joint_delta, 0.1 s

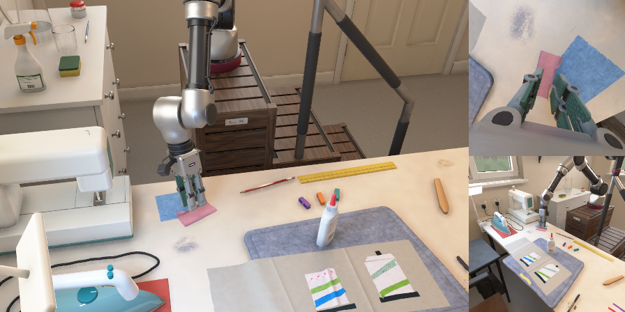R joints -76 47 96 26 26 29, 424 530 41, -13 27 -95, 41 -86 -30, 25. Camera 502 1416 911, -16 -76 -63, -98 19 2

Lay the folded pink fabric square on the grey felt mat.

R460508446325595697500
